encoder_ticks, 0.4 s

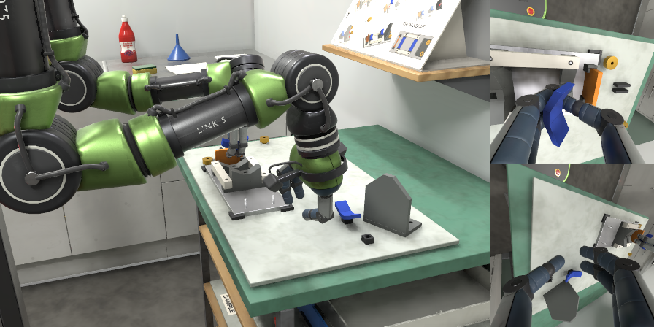R joints 0 -8 116 -4 -94 -103, 434 -150 126, 5 58 -82, -30 79 54, 21, tips 0 -19 145, 12 19 147, -12 18 146. L joints -15 -3 98 -56 -106 -87, 431 258 82, -2 27 -96, 0 96 27, 0, tips 0 -10 134, 12 -9 147, -12 -10 148. Torso joints 765. Base. Camera 149 -814 487, 26 89 -37, 96 -29 -3
2053,1953,3365,2007,978,873,21,0,-19,145,12,19,147,-12,18,146,1881,2017,3169,1409,843,1055,0,0,-10,134,12,-9,147,-12,-10,148,765,0,0,2048

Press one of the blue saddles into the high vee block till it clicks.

2030,2046,3232,2218,894,1292,22,0,-20,146,12,19,146,-12,19,147,1830,2013,3197,1352,856,1007,0,0,-12,133,12,-6,146,-12,-6,147,765,0,0,2048
